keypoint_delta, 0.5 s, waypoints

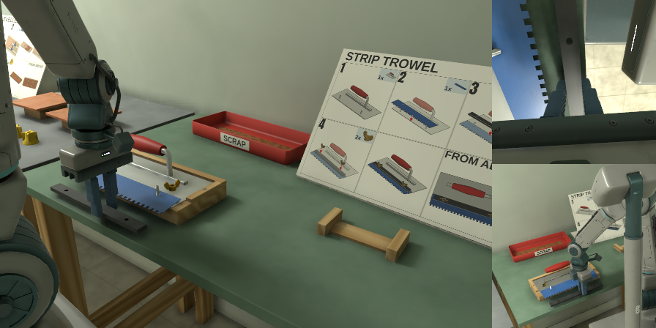R -250 371 655, 0 100 0, -59 0 -81, 21. Base. Camera 396, 1 40 92, 100 -1 0

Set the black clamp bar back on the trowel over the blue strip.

R522447531494500493505500509 B500500500
